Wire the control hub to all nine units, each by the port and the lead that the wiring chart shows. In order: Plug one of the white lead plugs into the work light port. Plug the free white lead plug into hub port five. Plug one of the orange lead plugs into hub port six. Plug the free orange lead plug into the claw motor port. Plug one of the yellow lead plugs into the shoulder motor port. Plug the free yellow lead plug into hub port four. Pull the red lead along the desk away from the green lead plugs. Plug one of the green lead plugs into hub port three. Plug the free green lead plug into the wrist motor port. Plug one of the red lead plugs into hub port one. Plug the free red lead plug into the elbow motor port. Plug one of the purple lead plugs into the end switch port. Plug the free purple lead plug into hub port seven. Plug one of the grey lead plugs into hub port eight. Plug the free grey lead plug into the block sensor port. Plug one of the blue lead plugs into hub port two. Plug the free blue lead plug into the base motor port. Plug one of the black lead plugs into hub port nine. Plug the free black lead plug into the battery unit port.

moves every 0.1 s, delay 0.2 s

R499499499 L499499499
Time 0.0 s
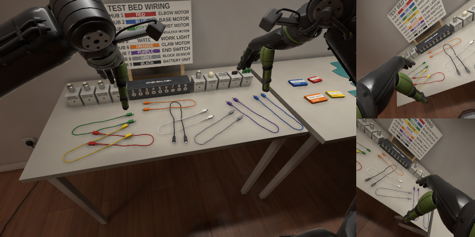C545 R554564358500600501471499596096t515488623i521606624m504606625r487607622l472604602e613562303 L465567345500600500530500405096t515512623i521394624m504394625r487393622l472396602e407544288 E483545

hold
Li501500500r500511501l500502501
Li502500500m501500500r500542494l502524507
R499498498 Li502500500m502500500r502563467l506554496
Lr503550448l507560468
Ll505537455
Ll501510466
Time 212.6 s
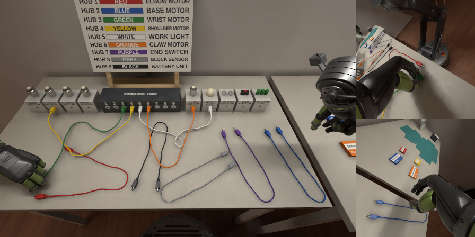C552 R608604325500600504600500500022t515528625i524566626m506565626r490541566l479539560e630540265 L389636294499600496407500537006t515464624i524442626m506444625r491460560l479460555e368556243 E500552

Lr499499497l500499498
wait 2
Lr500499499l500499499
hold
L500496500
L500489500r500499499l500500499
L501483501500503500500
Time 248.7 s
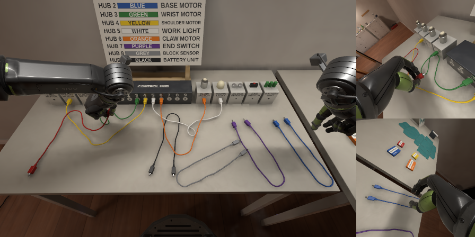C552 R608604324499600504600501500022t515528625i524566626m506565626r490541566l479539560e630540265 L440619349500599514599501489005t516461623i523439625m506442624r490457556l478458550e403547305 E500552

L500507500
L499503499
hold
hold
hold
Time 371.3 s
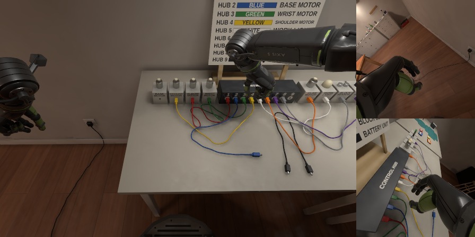C552 R578609359501600504599500489022t515528624i524566625m506565625r490540566l478539559e594536306 L395604324501600504600499500023t515472624i523435625m506434625r490460566l478460559e373541264 E500552

R540493454499496500500
R539493456499496500500
R536494459499496500500
R532494463499497500500
R527495469499498500500
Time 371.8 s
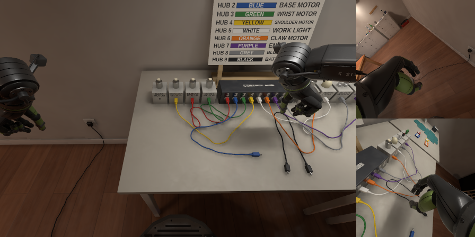C552 R597606338500600504600500497022t515528624i524566625m506565625r490540566l478539560e619533283 L394604324501600504600499500023t515472624i523435625m506434625r490460566l478460559e373541265 E500552

R523496474
R518497479500499500500e516515472
R514497484e511514479
R508498491e506507488
Re501503498
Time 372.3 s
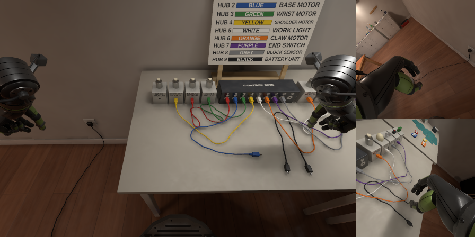C552 R609604325500600504600500500022t515528624i524566625m506565625r490540566l478539560e630540266 L394604325500600503600500500023t515472624i523435625m506434625r490460566l478460559e373541265 E500552

hold
R500499499
hold
B500499500
B500493500
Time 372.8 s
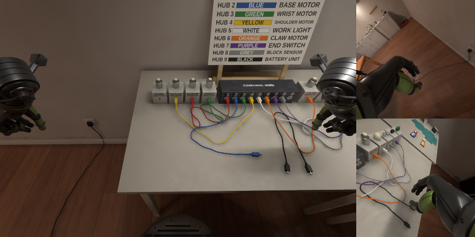C552 R609604324500600504600500500022t515528624i524566625m506565625r490540566l478539560e630541265 L394604325500600504600500500023t515472624i523435625m506434625r490460566l478460559e373541265 E500552

B500482500
B501469500
B501458500
B501450500
B501445500
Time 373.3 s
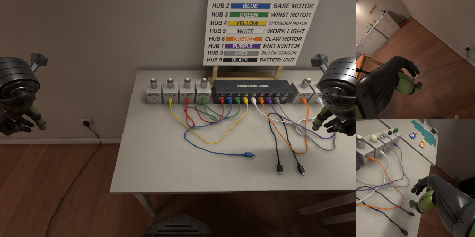C552 R610604324500600504600500499022t515528624i524566625m506565625r490540566l478539560e632541264 L396604325501600504600499500023t515472624i523435625m506434625r490460566l478460559e375541265 E500552

B501444500
B501447500
B501452500
B501460500
R497498499 B501470500
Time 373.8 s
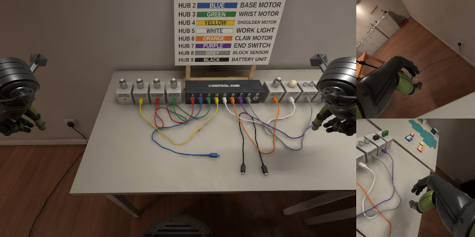C552 R609604324499600504600501500022t515528624i524566625m506565625r490540566l478539560e627541265 L394603325500600504600500500023t515472624i523435625m506434625r490460566l478460559e370541265 E500552

B501483500
hold
hold
hold
hold
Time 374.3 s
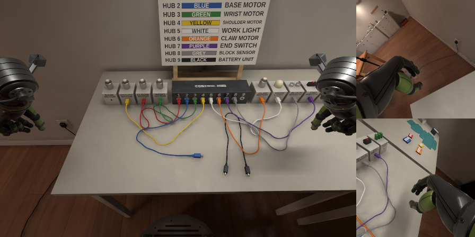C552 R608604324500600504600500500022t515528624i524566625m506565625r490540566l478539560e630540265 L394604324500600503600500500023t515472624i523435625m506434625r490460566l478460559e372542264 E500552

hold
hold
hold
hold
hold
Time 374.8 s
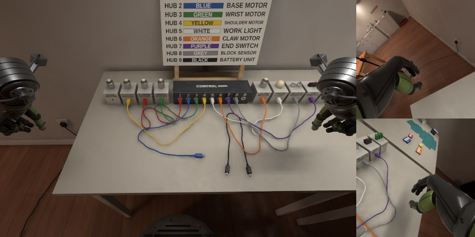C552 R609604324500600504600500500022t515528624i524566625m506565625r490540566l478539560e630541265 L394604325500600504600500500023t515472624i523435625m506434625r490460566l478460559e372541265 E500552

L508500498
L518501498500501500500
L528501498500505500500
L535502497500509500500
L544504496500513500500
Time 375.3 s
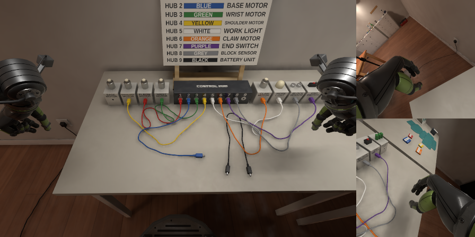C552 R609604324500600504600500500022t515528624i524566625m506565625r490540566l478539560e630541265 L402604324500600504600500497023t515472624i523435625m506434625r490460566l478460559e375540269 E500552

L551504496500516500500e520488532
L555504496500519500500e524487535
L557504496500522499500e528489535
L558505495499524499500
L557505495500524500500
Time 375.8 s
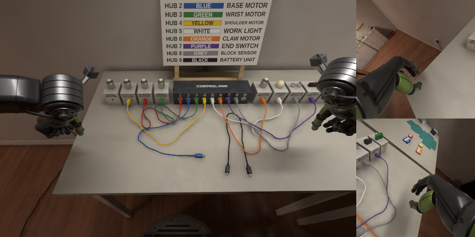C552 R609604324500600504600500500022t515528624i524566625m506565625r490540566l478539560e630541265 L430607323501600504594500465023t515472624i523435625m506434625r490460566l478460559e386534287 E500552

L557505496500525499500
L557505496500526499500
L557505496500526499500
L557505496500526499500e543498524
L556504496500526500500
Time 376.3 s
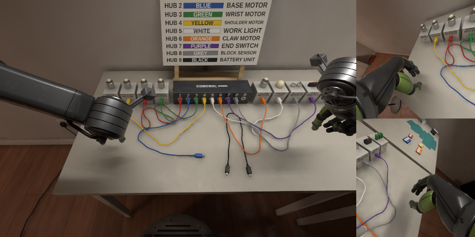C552 R609604324500600504600500500022t515528624i524566625m506565625r490540566l478539560e630541265 L462610321502600502566500425023t515472624i523435625m506434625r490460566l478460559e408533305 E500552

L556504496500525500500
L557505496500524499500
L556505496500523499500
L552508496500521499500
L547511497500518499500
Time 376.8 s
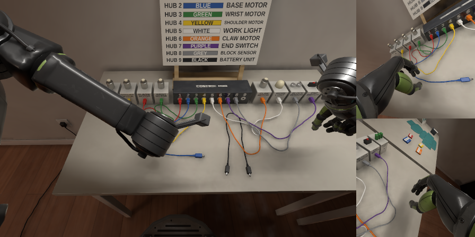C552 R609604324500600504600500500022t515528624i524566625m506565625r490540566l478539560e630541265 L494613319502600501525500403023t515472624i523435625m506434625r490460566l478460559e432534314 E500552

L539516498500514499500
L530519499501511499500
L518521499501508499500
L509521499500506499500
L503517499
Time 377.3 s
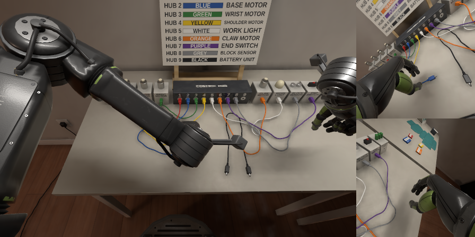C552 R608604324500600504600500500022t515528624i524566625m506565625r490540566l478539560e629541265 L513623318502600500499500400023t515472624i523435625m506435625r490460566l478460559e448542317 E500552

L500512499
hold
hold
L499499499
hold
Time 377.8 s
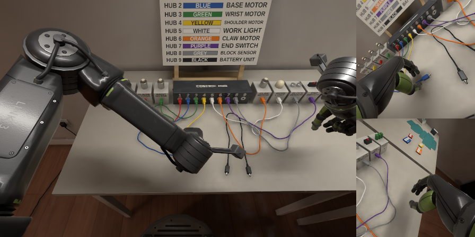C552 R608604324500600504600500500022t515528624i524566625m506565625r490540566l478539560e630541265 L515629318503600500497500400023t515472624i523435625m506435625r490460566l478460559e449546317 E500552

L499500499
L502504500
L504508500501500500500
L505511499
L504513499
L501511499
L500507499e499509501
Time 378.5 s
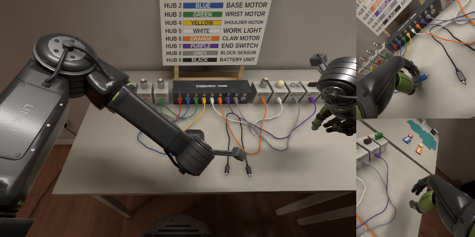C552 R608604324500600504600500500022t515528624i524566625m506565625r490540566l478539560e629541265 L517634318503600501497501400023t515472624i523435625m506435625r490460566l478460559e452550318 E500552

L499503499e497508501
hold
L499500499t500499500
hold
Lt500495500i500505500m500505500
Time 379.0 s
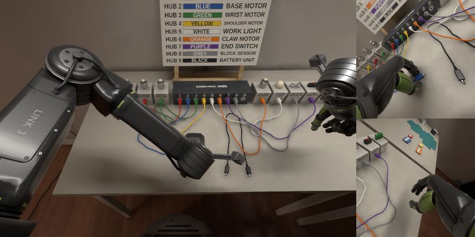C552 R608605324500600504600500500022t515528624i524566625m506565625r490540566l478539560e630541265 L517637318503600501497501400023t515472624i523435625m506435625r490460566l478460559e452553318 E500552

hold
Lt500495500i500505500m500505500
L499500500t500495500i500505500m500505500
Lt500495500i500505500m500505500
Lt500494500i500505500m500505500
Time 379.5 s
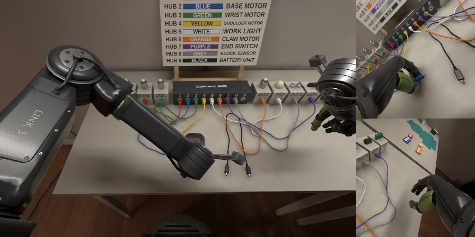C552 R608604324500600504600500500022t515528624i524566625m506565625r490540566l478539560e630541265 L517637318503600501497501400014t515469625i524440625m506440625r490460566l478460559e452553318 E500552

Lt500498500i500501500m500505500
Lt500493498i499503499m500502499
Lt502482494i498508497m499506497r500500498l501500499
Lt503472489i498513495m499510494r500500497l501500497
Lt503470487i497515494m499512493r500500497
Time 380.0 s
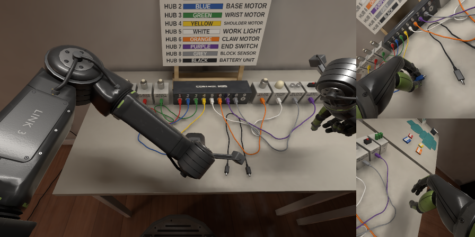C552 R608605324500600504600500500022t515528624i524566625m506565625r490540566l478539560e630541265 L517637318503600500497501400007t515466625i523443626m506445625r490460566l478460559e452553318 E500552

Lt503470487m499513493r500500497l501500498
Lr500500497l500500498
Lr500500497l500500498
Lr500500497l500500498
hold
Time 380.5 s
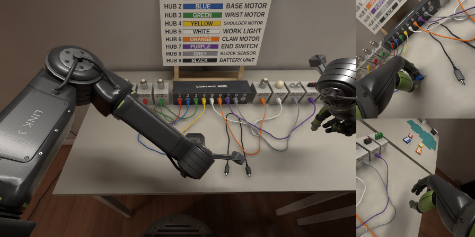C552 R608604324500600504600500500022t515528624i524566625m506565625r490540566l478539560e629541265 L517637318503600501497501400005t514465624i523443626m504445625r490460561l479460555e452553318 E500552

Lr500499497l500499498
hold
hold
Lr499499499l500499499
L498499499
L498493499
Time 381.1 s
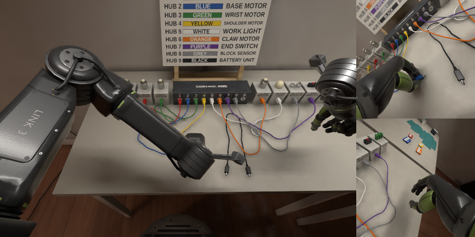C552 R608604324500600504600500500022t515528624i524566625m506565625r490540566l478539560e629541265 L517637318503600501497501400005t514465624i523443626m504445625r490459557l478459552e452553318 E500552

L499484499r500499499
L499474500500498499500
L496467501500494499500
L488461503500488499500
L479458506500484499500
